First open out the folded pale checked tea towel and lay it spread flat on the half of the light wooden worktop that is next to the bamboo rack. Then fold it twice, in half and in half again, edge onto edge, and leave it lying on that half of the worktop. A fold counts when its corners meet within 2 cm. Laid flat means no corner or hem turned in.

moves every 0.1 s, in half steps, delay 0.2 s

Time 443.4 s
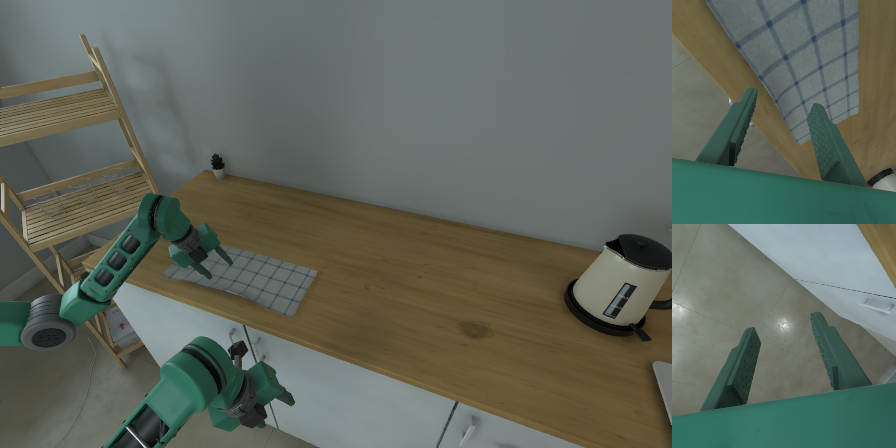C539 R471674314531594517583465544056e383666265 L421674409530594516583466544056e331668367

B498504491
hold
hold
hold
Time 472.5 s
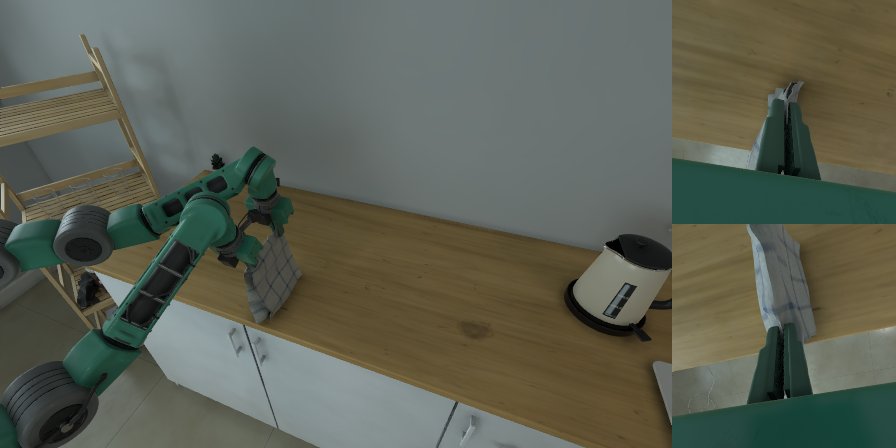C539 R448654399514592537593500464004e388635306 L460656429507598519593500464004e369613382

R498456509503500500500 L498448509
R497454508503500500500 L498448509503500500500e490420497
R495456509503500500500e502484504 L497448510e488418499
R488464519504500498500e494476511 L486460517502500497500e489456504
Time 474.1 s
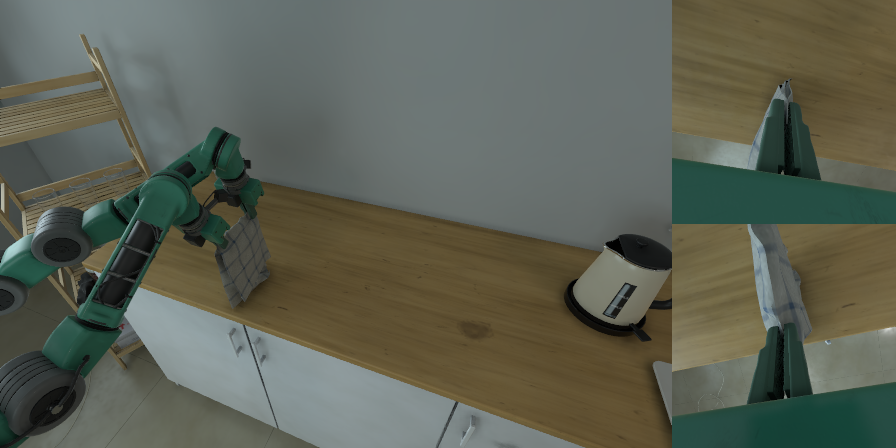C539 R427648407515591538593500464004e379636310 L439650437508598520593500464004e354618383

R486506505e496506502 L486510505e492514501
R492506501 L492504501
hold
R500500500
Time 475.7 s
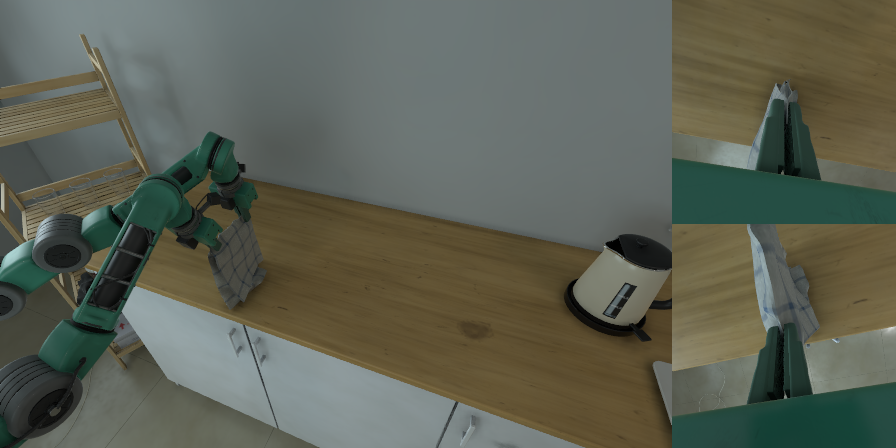C539 R424650408515591538593500464004e377638310 L435652438507598519593501464004e352621384

R504500485497500500500 L504500485
R506500479 L506500479
R507500478497500500500 L506500479
R505502481 L504500482
R503498487499500502500 L501502488
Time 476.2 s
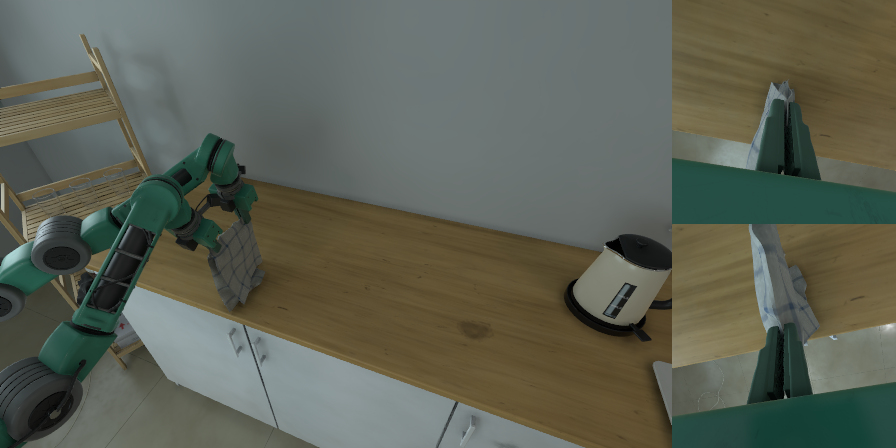C539 R424650405514592537593500464004e377640309 L436652435507598519593500464004e352622382

L502502494498500499500
R501500498
hold
hold
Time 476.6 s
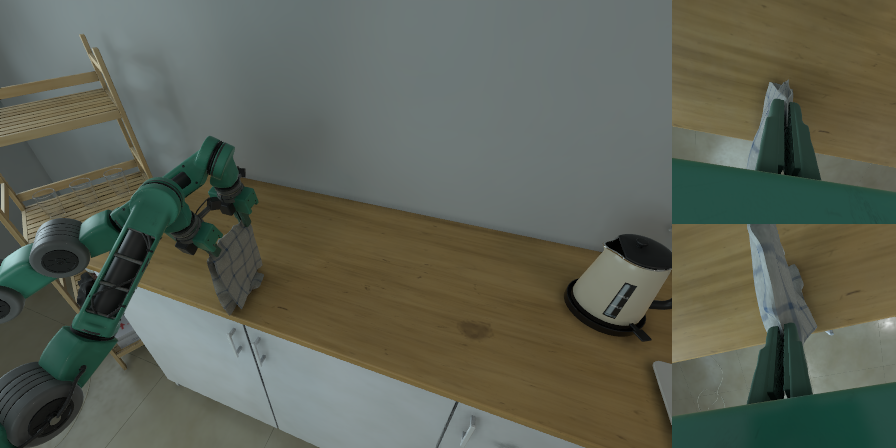C539 R425650403514592537593500464004e378640308 L437653433507598518593500464004e352622381

hold
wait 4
R510500500 L510500500
R519502502 L519502502
R529502502 L529506502
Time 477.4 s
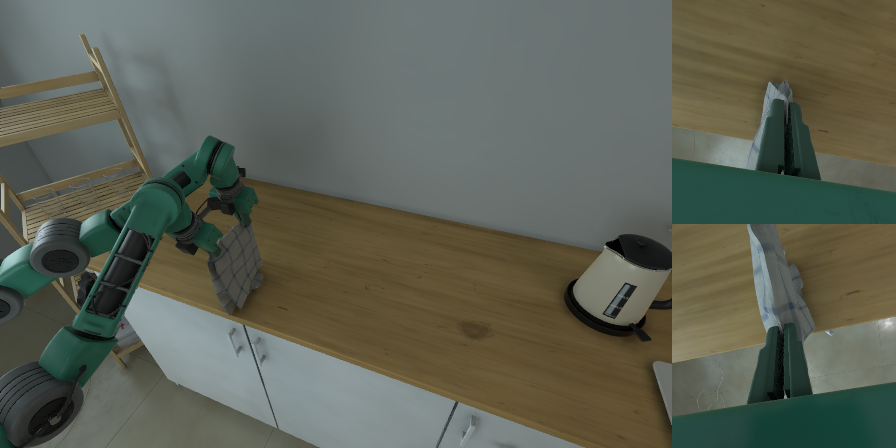C539 R425650403514592537593500464004e378640308 L437653433507598518593500464004e353622382

R534502502 L534508502
R534502502 L534508502
R530504501 L530506503
R522502502 L523504503
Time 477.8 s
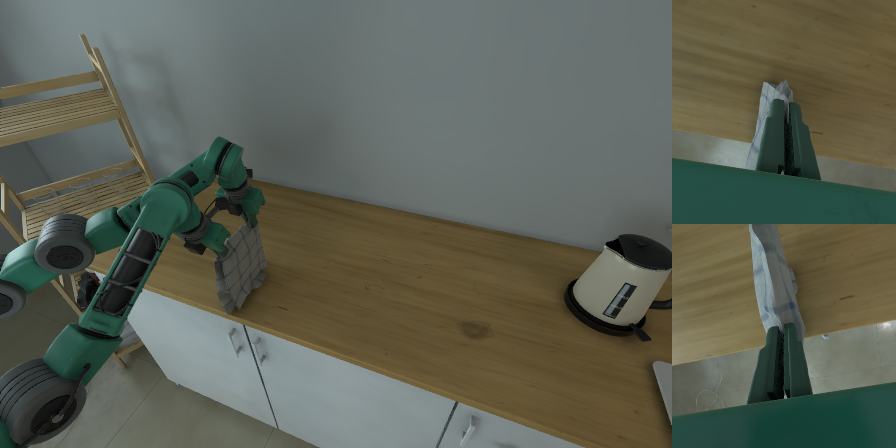C539 R431651403514592536593500464004e381637308 L443654433507598518593500464004e357618383

R514502501 L514502501
R509500502 L507500501
hold
hold
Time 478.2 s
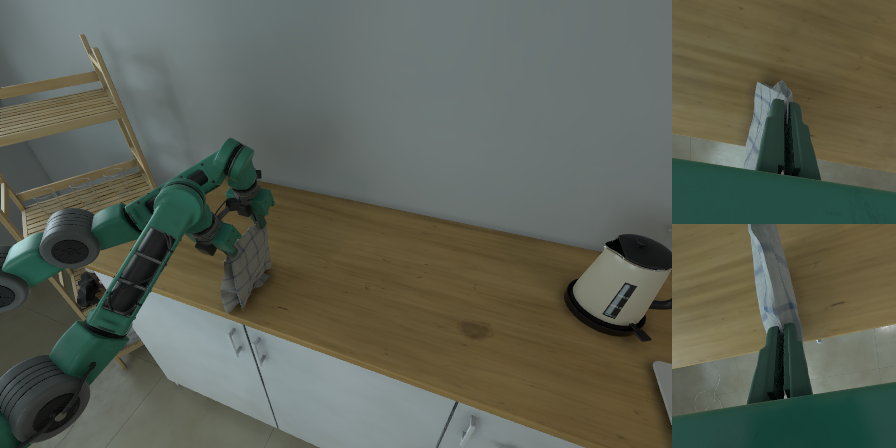C539 R436651404514592537593500464004e383636308 L447655433507598518593500464004e360616383

hold
hold
hold
hold
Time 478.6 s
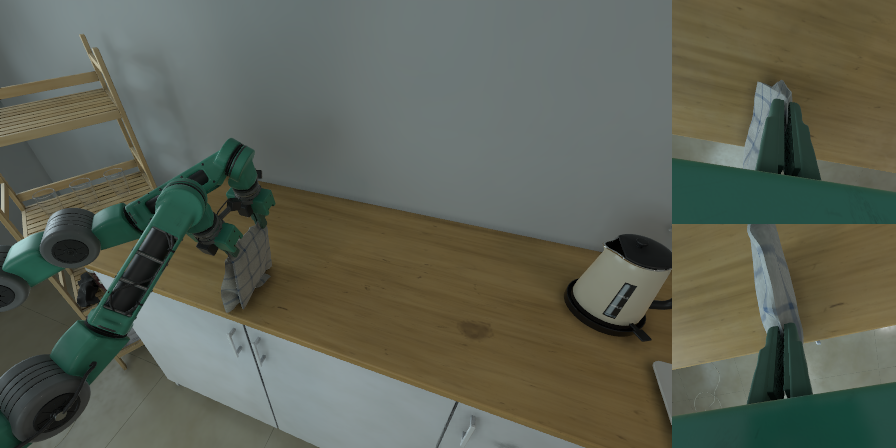C539 R436652404514592537593500464004e383636308 L447655433507598518593500464004e360617383

hold
hold
R485498506 L485498506
R469496511 L470496512
R451500517500502497500 L452498519498500499500
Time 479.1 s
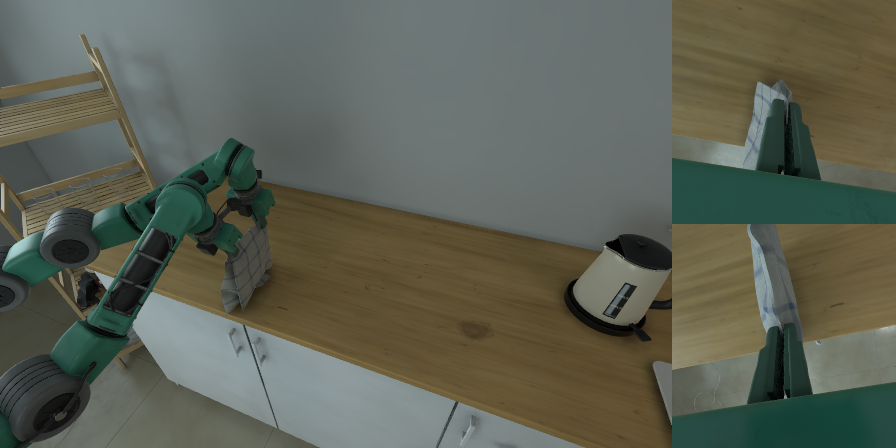C539 R435651404514592537593500464004e382636309 L446654434507598519593500464004e359617383

R443508521498500493500 L443506521498500496500
R442520523497500488500 L442518523495500491500
R444532520498500483500 L443530521490500487500
R450546519496500482500 L448542518488500486500
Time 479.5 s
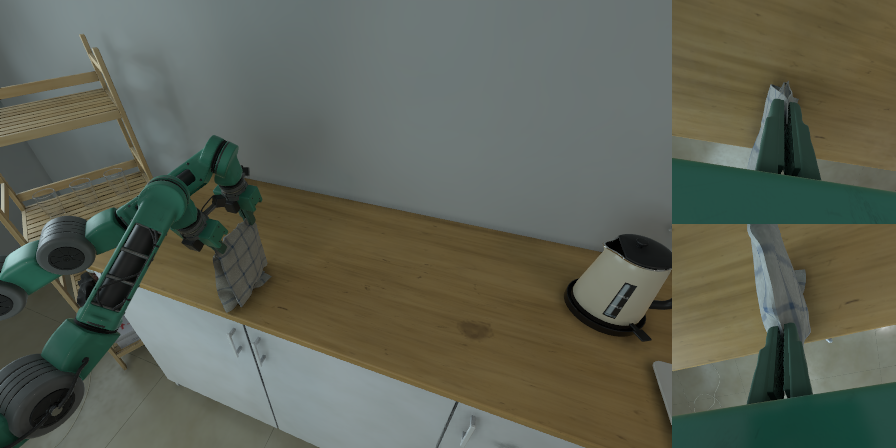C539 R424653408518592535593495464004e376639310 L436656438511598517593495464004e351626384

R454552517495500483500 L455550515490500484500
R458556515495500483500 L460554515491500485500
R460558515495500483500 L460554515491500485500
R459558516497500485500 L460554515491502485500
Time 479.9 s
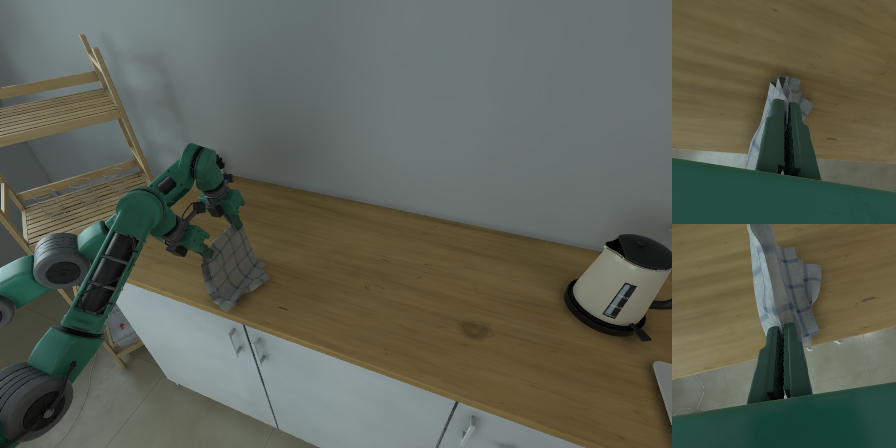C539 R414664412530590533592483465004e367646310 L425665442522597509592483465004e340639385

R459556516497500485500 L459556516491502485500
R458556515497500485500 L458556515493500487500
R458558515497500485500 L458554515493500487500
R456556517497500485500 L458554515493500487500
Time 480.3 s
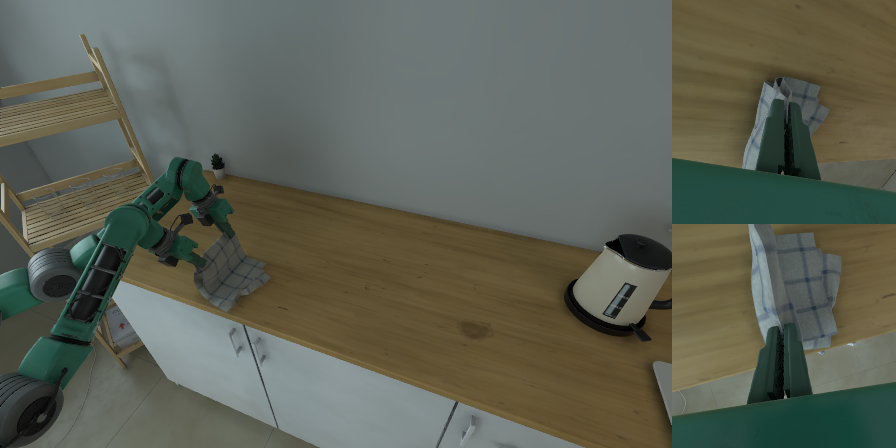C539 R405676416539587530589471466004e360652310 L417677445532595503589471465004e330650384

R455554518498500486500 L455552518493500487500e456530491
R451548520500498487500 L450548519493500489500
R448544518500498490500 L448542518495502491500
R454536517499498492500 L454536517496502492500
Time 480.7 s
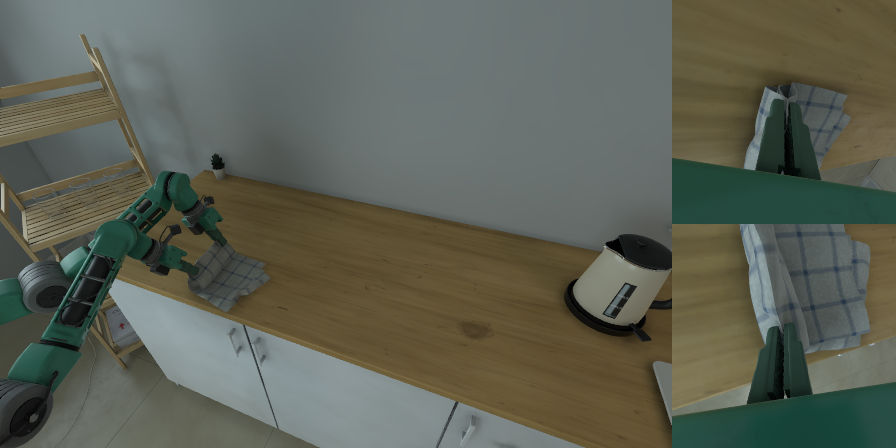C539 R396687419548583529586462467004e353654310 L407688449540592498586462467004e321657383

R460528515501498493500 L462528516498500493500
R473520512 L473520512
R481516508501500496500 L482514506498500499500
L490508503
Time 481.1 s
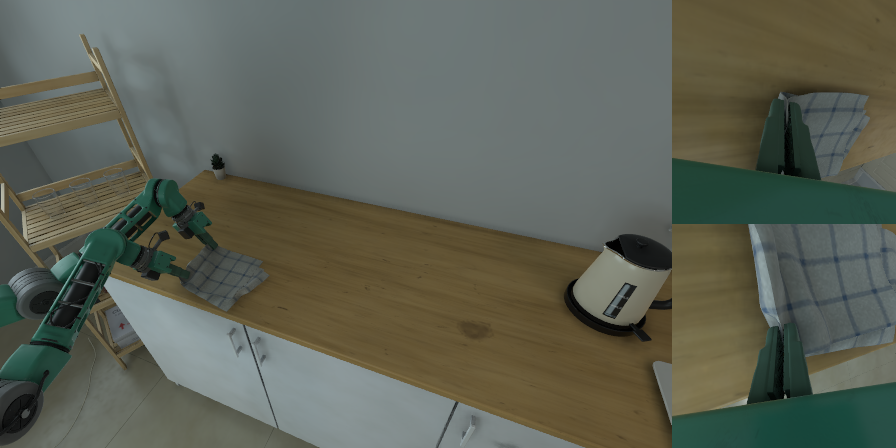C539 R387694423551581529585458467004e349655310 L399694452544590496584457467004e315661381

L496504502
hold
hold
R498504499
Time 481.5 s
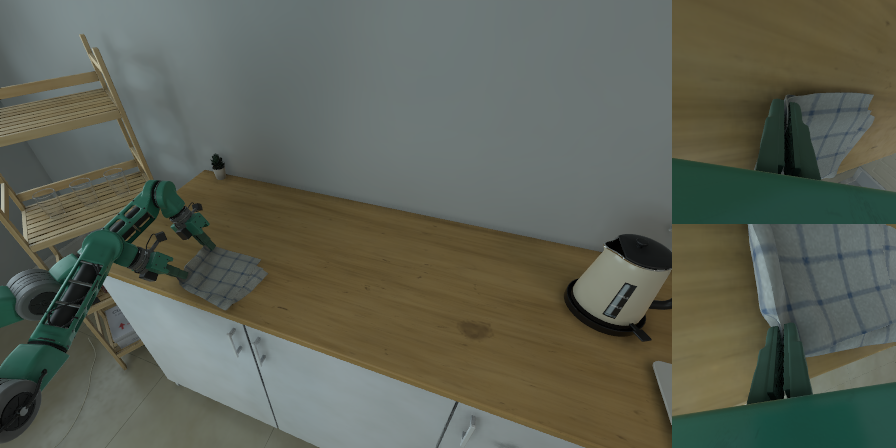C539 R386694423553580529584457467004e348655311 L397695452544590496584457468004e315661381

R498502499500500500510 L498500499500500500510
R497500498500500500505 L498498499500500500505
R496496499499500502519 L497494500500500500519
R493486499 L494484501
R494470501500500500527 L495472503500500500529
R496454499499500502500 L496454505502500501500
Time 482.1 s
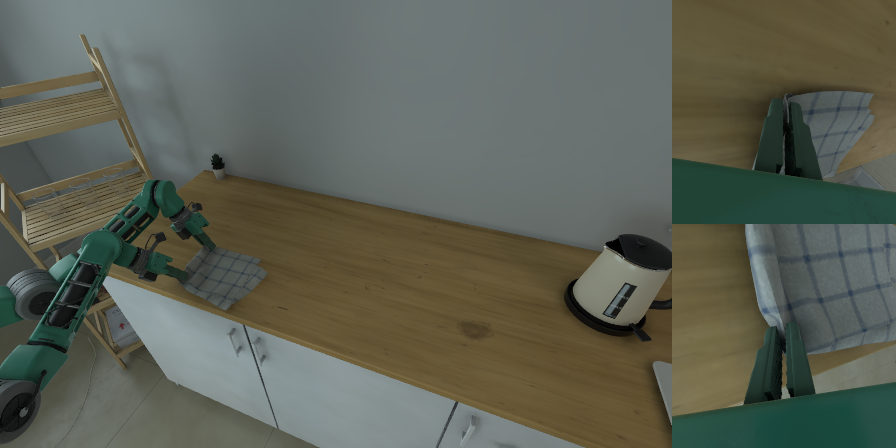C539 R385694423552580529584457468014e348654311 L397694452544590495584457468011e315661381

R501442496498500506528 L503442502501500506524
R521446489495500516500 L524446498502498514500
R539464480490500525518 L545462495504496524511
R551474474488502531500 L556474490505496527500
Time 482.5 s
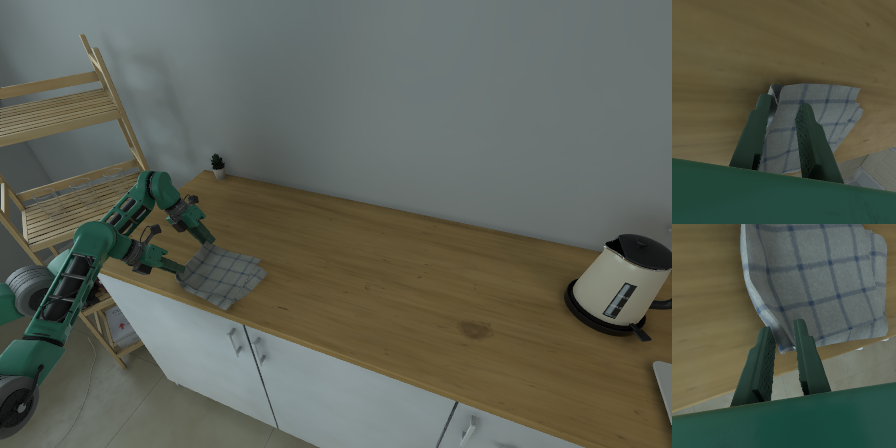C539 R385684422549582529586459468030e349651312 L397684453542591496585459468037e318656384

R555482472488502531500 L558480487505498527500
R563496471489500530500 L564496484506498525500
R576512468491500528500 L574510477506498522500
R587522464490500525500 L579522470504498521500
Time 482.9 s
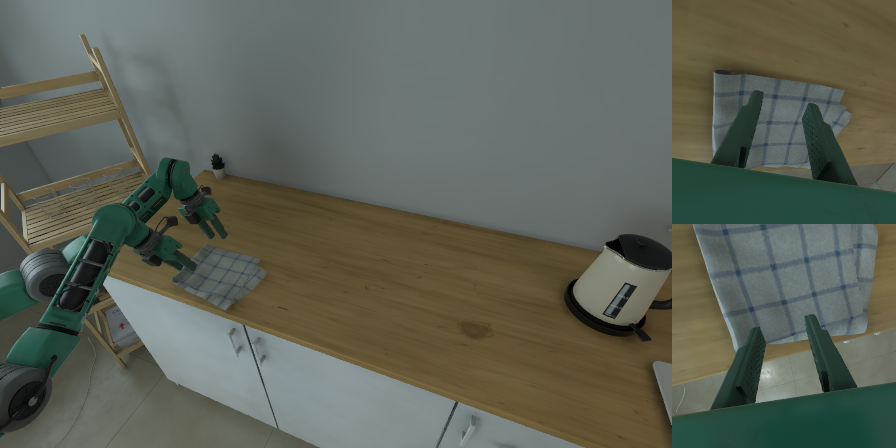C539 R395679417531593522592476470044e360645314 L408679451524597500592477468044e331646388

R586522465492500524500 L577522469505498519500
R573520471494502521500 L567520476505498517500
R557518476495502516500 L554516479503498512500
R542514482496500512500 L540512485503498510500
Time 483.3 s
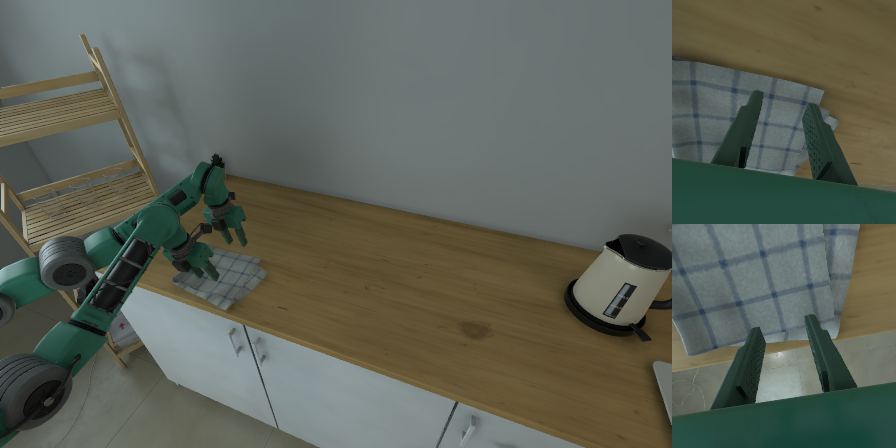C539 R413683410513598516595492471044e372640314 L425683445509600504595493469044e345638388

R529508489497500508500 L526508490502498507500
R515504494499500504500 L512504494
hold
hold
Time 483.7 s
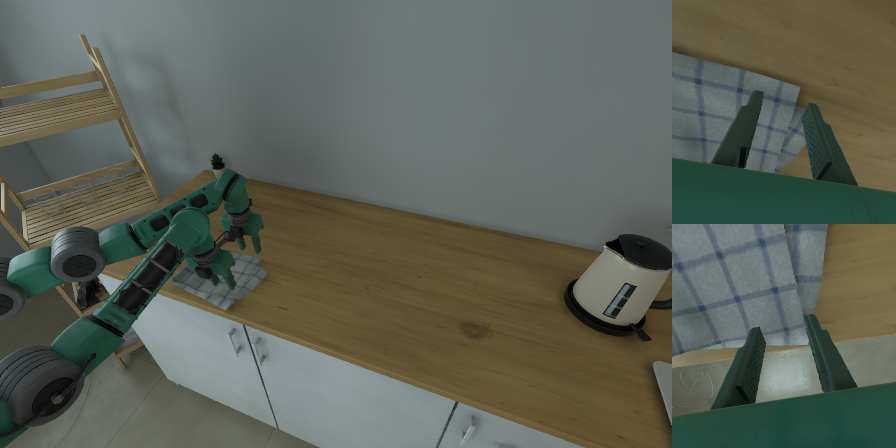C539 R421685406506599513596498470044e377636314 L432685442502600505596500471044e351633388

hold
L502498501
hold
R502510497498500499500 L503510500
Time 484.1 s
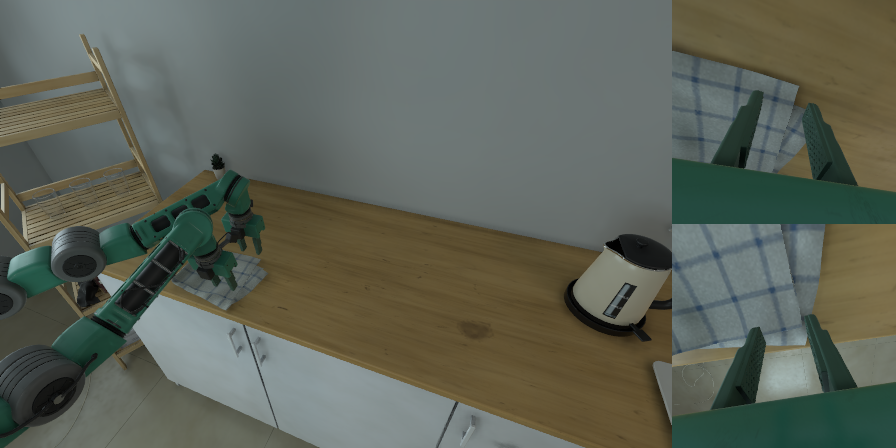C539 R421686406505599513596499471044e377636314 L432686442502600506596500471044e351633388

R505526491497500498500 L506530499499500502500
R504540488495500496503 L507546498496500502503
R504546488 L507552498
R502542494498500499500 L503546500
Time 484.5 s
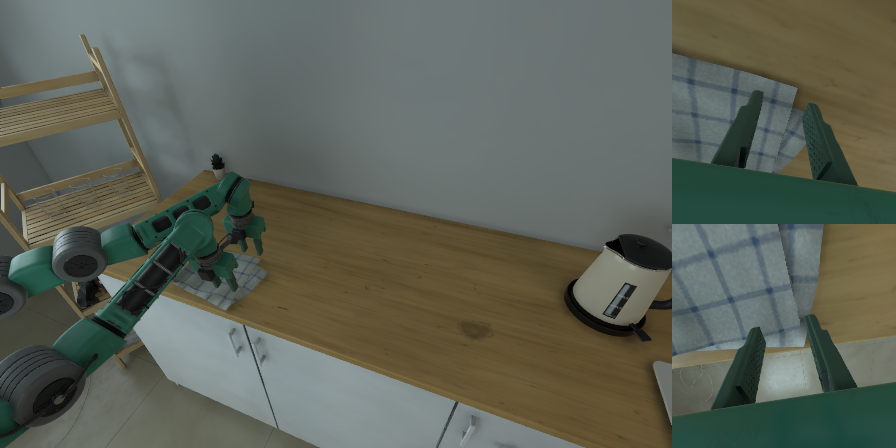C539 R422689405506599512596498471044e377638313 L433690442501600505596500471044e352634389

R502530497 L501532498
R500516500 L501518498
R500508500
hold
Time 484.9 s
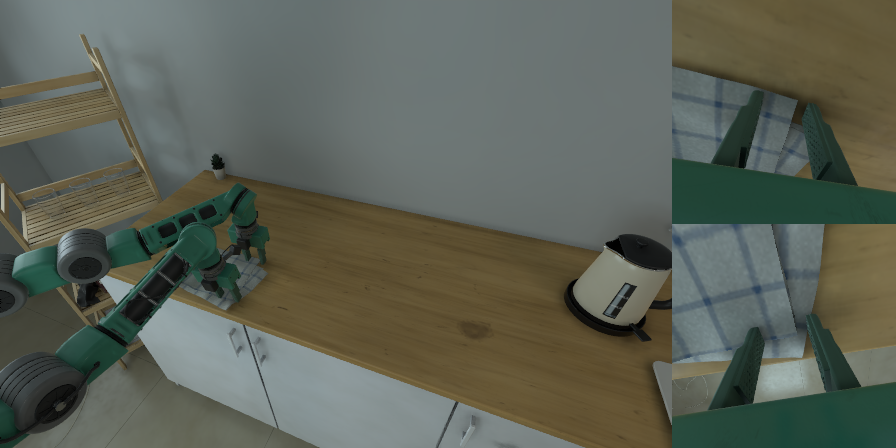C539 R422696404507599511596496471047e377640312 L434697441501600504596500471043e353636389

hold
R500506497498500499492 L497512498500500500495
hold
hold
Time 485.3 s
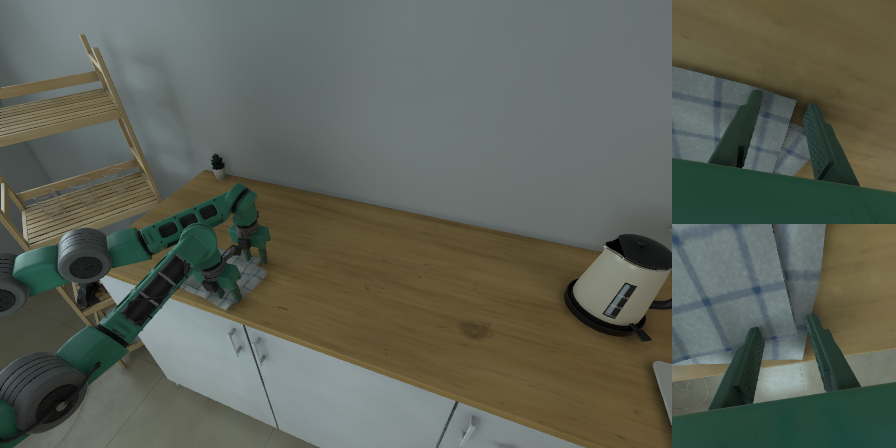C539 R422696404507599511596497471047e377640312 L434697441501600504596500471046e353636389

hold
hold
R500502497500500500500
hold
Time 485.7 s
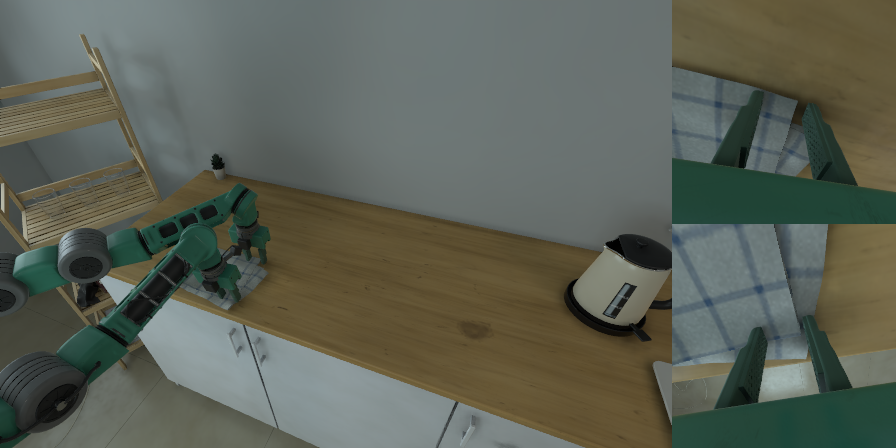C539 R422697404507599510596496471038e377640312 L434697442500600504596501471039e353636389

hold
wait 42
R498504499500500500494 L500512497498500499494
hold
R501506498498500499490 L500514497498500499487
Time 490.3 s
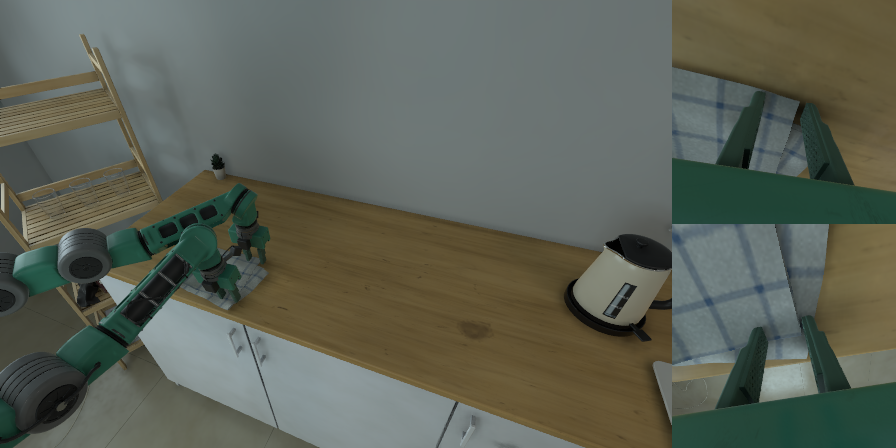C539 R422697404507599511596497471038e377640312 L434697442501600504596501471040e353636389

L498514496
R501508498500500500490 L498516496500502500481
R501506498500500500490
R500506497500500500490 L499514494498500499490
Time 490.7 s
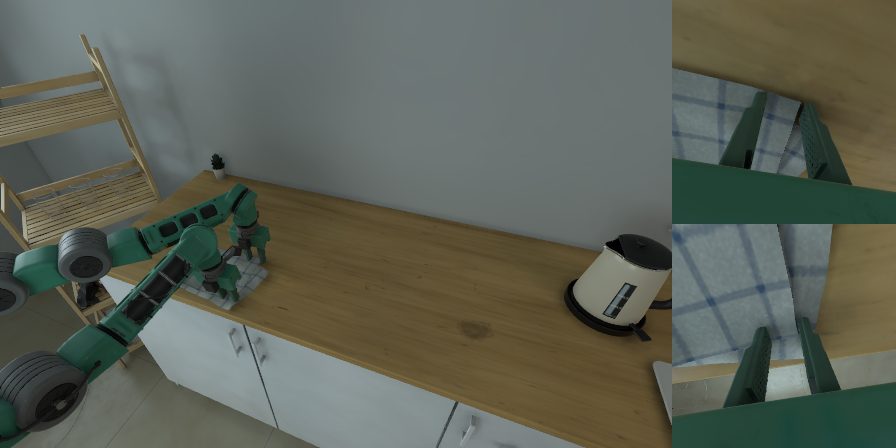C539 R422697404507599510596497471027e377640313 L434697442500600504596501471030e353636389

R498506499500500500490 L498514496498500499490
R498504499500500500491 L497514498500500500490
R498506499500500500493 L498512496500500500492
R500508497500500500495 L498512496498500499495
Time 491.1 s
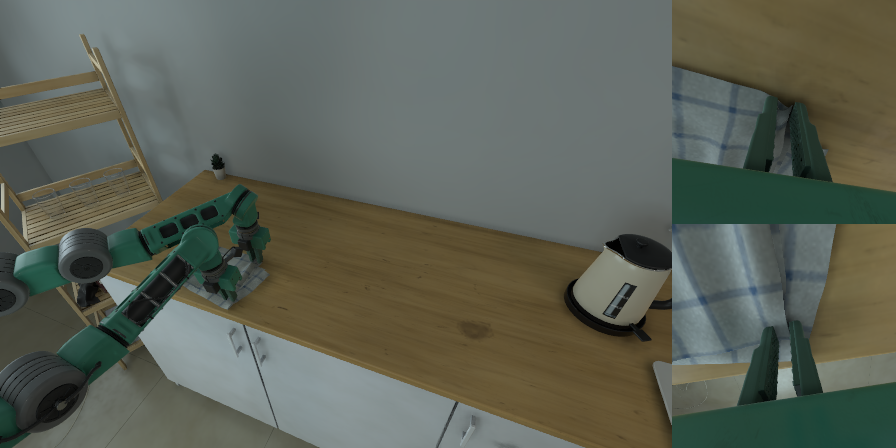C539 R423698404507599510596497471012e377640312 L434698442501600504595501470012e353636389

R500512497 L500514497
L498514499500500500500
R498514496
hold
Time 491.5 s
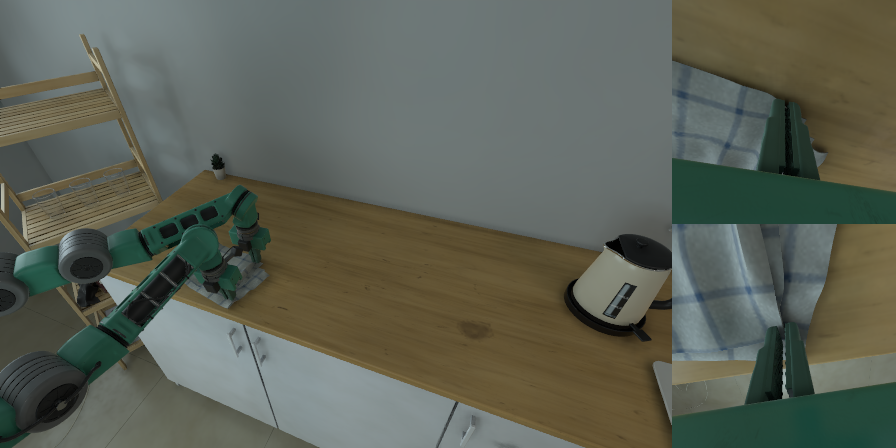C539 R423698405507599511596497471006e377639313 L434699442501600504596500470003e353636389

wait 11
R498510496 L495508496500500500506
R498506496 L495504496500500500517
R498502496 L497494498
R498498496498500499500 L500484497500500500529
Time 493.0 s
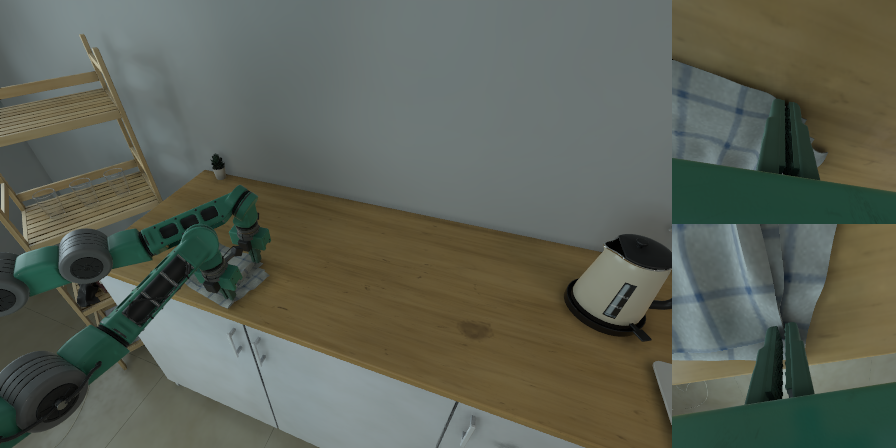C539 R423697405507599511596497471006e377639313 L434699442501600504596500471003e353637389

R500494497498500499490 L501474498
R500490500 L504468498500500500526
R502490501 L504470498
R502490501 L504474498500500500512
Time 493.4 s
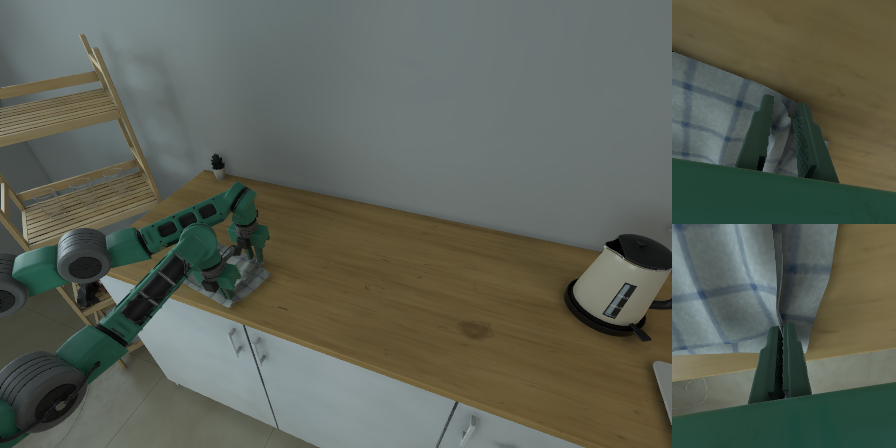C539 R422696404507599510596496471003e377639313 L434694441501600504596500471032e353635389

R500492500 L503480500
L500488500
R500498500 L500496500
hold
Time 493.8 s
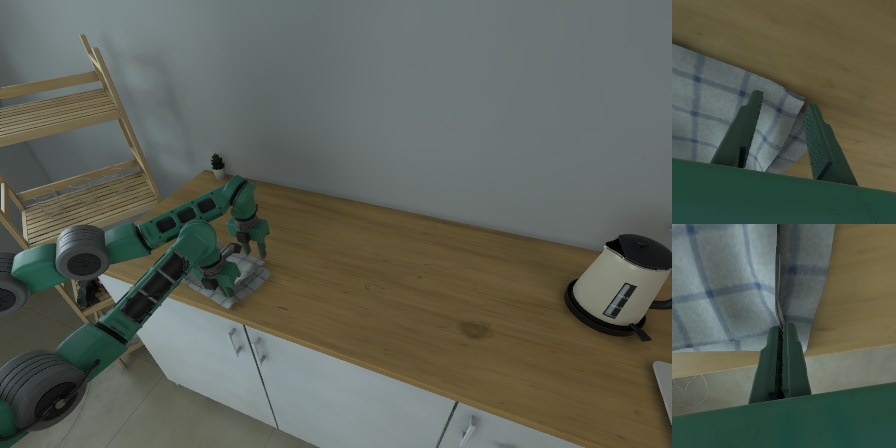C539 R422694404507599510596496471002e377639313 L435690441501600504596500471044e354633389

hold
L500500500
L500502500500500500503
L505510497500504503500
L511522496502510507504
L514530495502510507500
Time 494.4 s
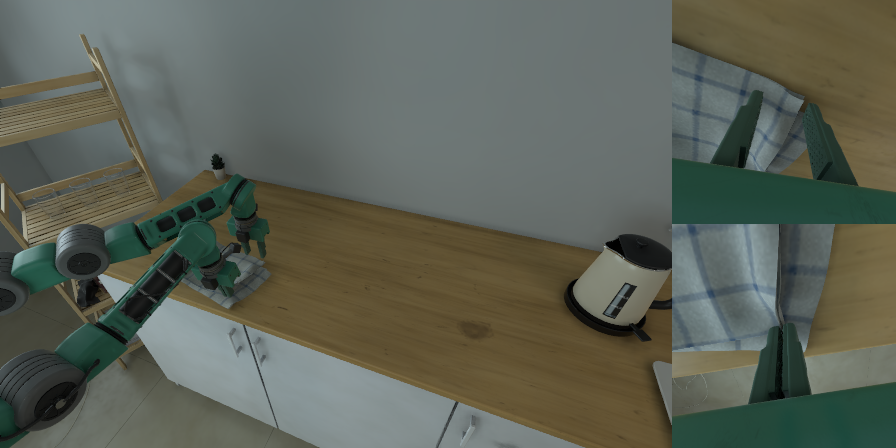C539 R422694404507599510596496471002e377639313 L435690441501600504596500470044e354632389

L510534497502508507500
L504530498
L501520498
L500512500
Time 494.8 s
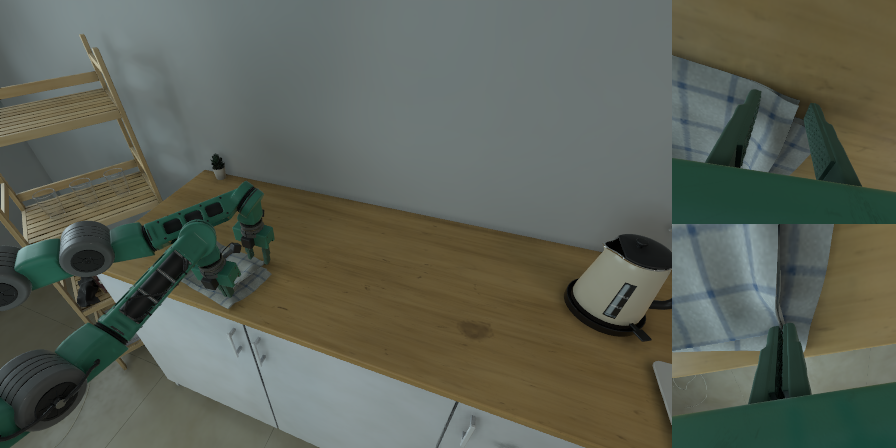C539 R423694404507599510596496471002e377639313 L437695440496600505593505465048e357630389

hold
L498510499500500500494
hold
hold
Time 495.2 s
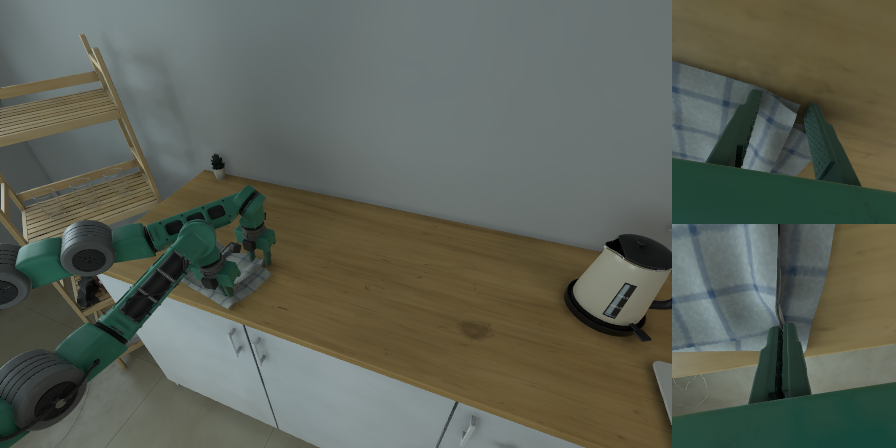C539 R422694404507599510596496471002e377638313 L437697440496600506593506464048e358630389

hold
hold
hold
L500508497500500500495
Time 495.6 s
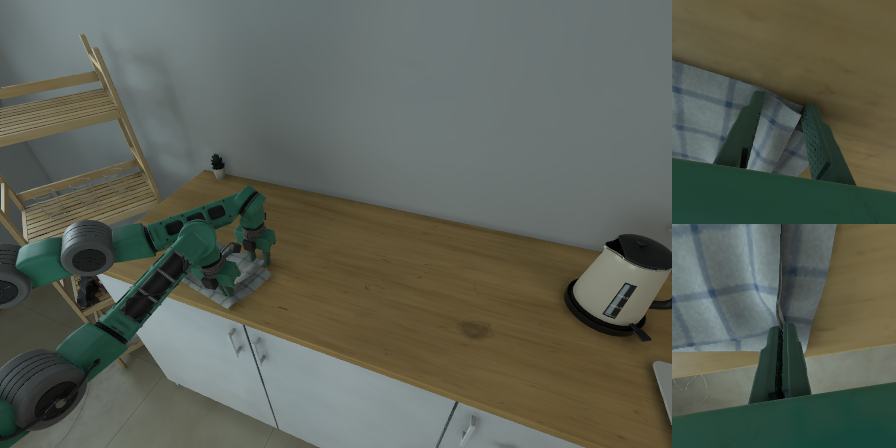C539 R422694404507599510596496471002e377639313 L437697440496600506593506464042e358630389

hold
hold
L500508497498500499493
hold
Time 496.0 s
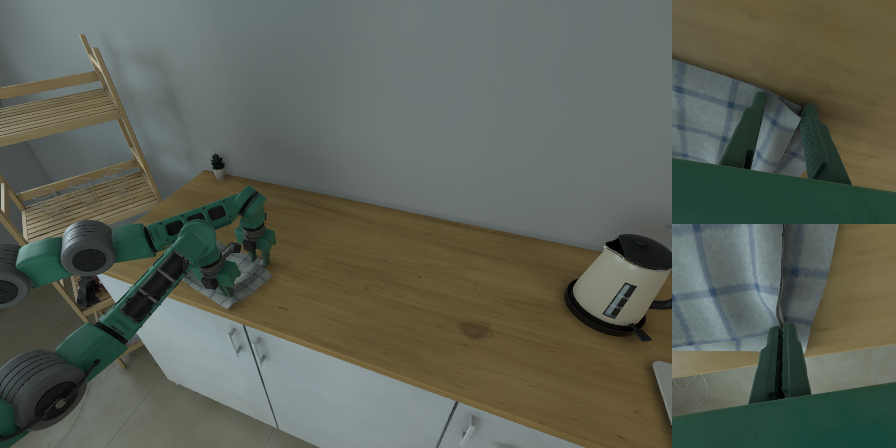C539 R422694404507599510596496471002e377639313 L437697440495600506593506464037e358630389

L498508499
hold
L498508499500500500495
hold
